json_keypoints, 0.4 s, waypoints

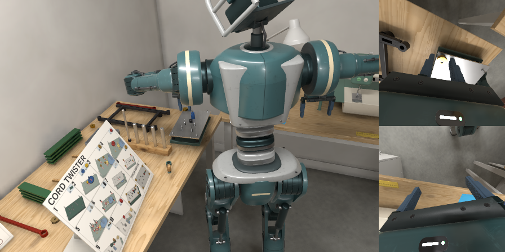R 274 -332 111, 0 0 -100, 0 100 0, 110. L 490 249 62, 0 -1 -100, -24 -97 1, 36. Base. Camera -903 210 869, 84 2 -55, -3 -100 -7
{"right": {"points": [273.4, -332.1, 231.0, 273.5, -397.0, 110.9, 273.6, -267.0, 111.0]}, "left": {"points": [490.7, 250.0, 182.5, 483.5, 222.0, 62.6, 497.3, 276.5, 62.3]}, "base": [0.0, 0.0, 0.000]}

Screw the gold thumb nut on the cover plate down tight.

{"left": {"points": [490.5, 250.2, 182.6, 491.5, 221.3, 62.7, 489.2, 277.5, 62.4]}, "base": [0.1, 0.0, 0.000]}
